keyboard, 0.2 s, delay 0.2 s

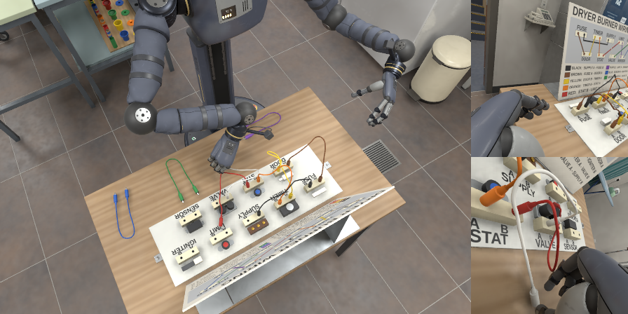R -99 1100 541, -39 92 11, -26 0 -96, 10, tips 15 29 124, 15 65 125, 6 43 74, -10 40 66, -21 39 59. L 380 992 690, -76 59 -27, -27 9 96, 96, tips 15 12 123, 21 -106 124, 4 -106 125, -13 -107 122, -28 -104 102. Camera 1131, -4 89 46, 100 4 0

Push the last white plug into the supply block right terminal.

R> d3 f5 s2
